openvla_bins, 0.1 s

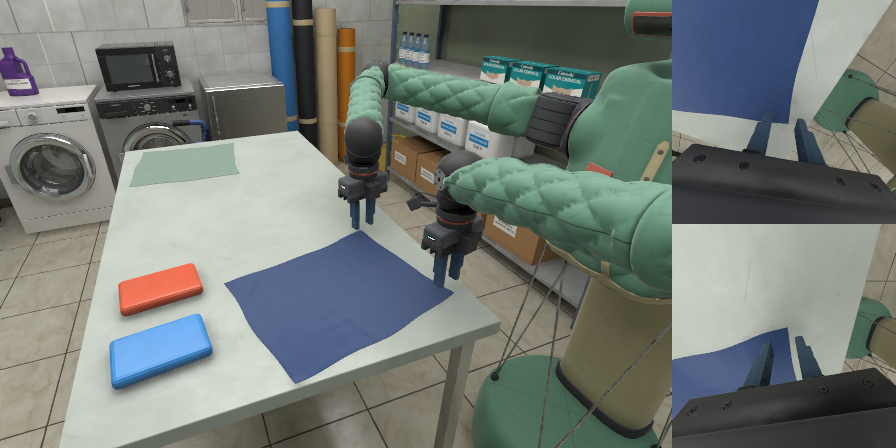R 65 -6 969, 2 87 49, 83 -29 48, 32. L 215 102 774, 2 87 49, 83 -29 48, 32. Camera 508, -2 -87 -49

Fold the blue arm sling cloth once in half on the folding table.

128 133 130 128 128 128 73 128 133 131 128 128 128 74
